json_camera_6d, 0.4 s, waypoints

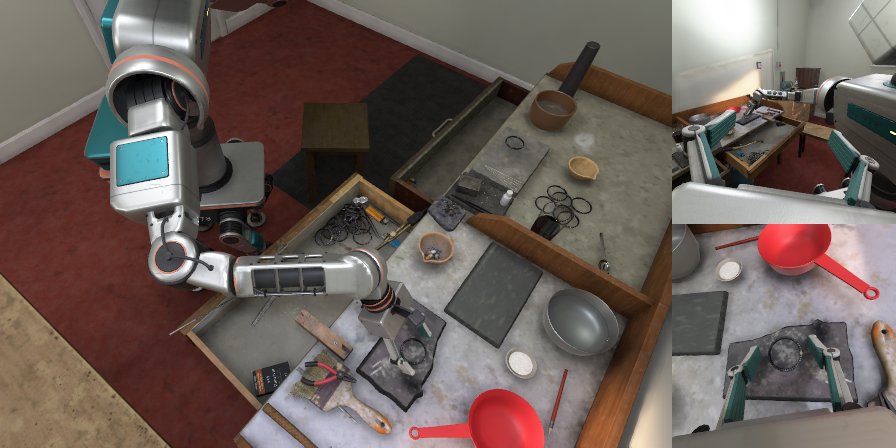R 171 270 871, 49 70 53, -49 72 -49, 80. L -68 -621 1049, -12 86 -50, -97 0 22, 144. Camera 1007, 1 -56 -83
{"right": {"position": [0.171, 0.270, 0.871], "rotation": [0.722, 0.021, -0.691, -0.493, 0.717, -0.493], "gripper": 0.080}, "left": {"position": [-0.068, -0.621, 1.049], "rotation": [-0.189, -0.517, -0.835, -0.975, -0.003, 0.223], "gripper": 0.144}}

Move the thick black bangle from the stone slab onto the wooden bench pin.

{"right": {"position": [0.171, 0.268, 0.869], "rotation": [0.723, 0.021, -0.691, -0.493, 0.717, -0.493], "gripper": 0.048}, "left": {"position": [-0.068, -0.621, 1.049], "rotation": [-0.189, -0.517, -0.835, -0.975, -0.003, 0.223], "gripper": 0.144}}
